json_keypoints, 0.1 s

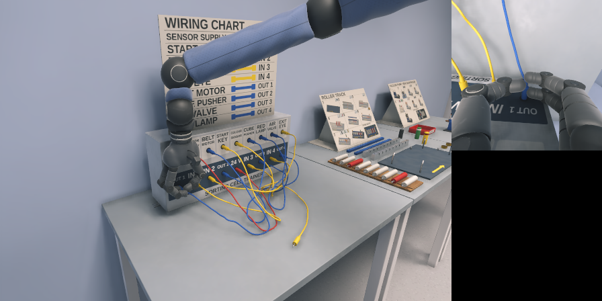R 851 -166 75, 8 -3 -100, 26 96 -1, 0, tips 0 -13 158, 15 5 160, -15 11 160. Base. Camera 294 329 493, 58 -74 -36, -79 -61 -1
{"arm": {"points": [841.0, -161.9, 194.3, 848.1, -175.3, 74.8, 853.3, -156.0, 74.7], "thumb": [0.0, -13.0, 158.4], "index": [15.2, 4.5, 160.0], "middle": [-15.2, 10.9, 159.8]}, "base": [0.0, 0.0, 0.000]}

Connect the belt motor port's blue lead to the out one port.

{"arm": {"points": [848.5, -164.7, 194.5, 855.5, -178.1, 75.1, 860.8, -158.8, 74.9], "thumb": [0.0, -4.0, 153.3], "index": [15.2, -3.5, 155.0], "middle": [-15.2, 2.9, 155.8]}, "base": [0.1, 0.0, 0.001]}
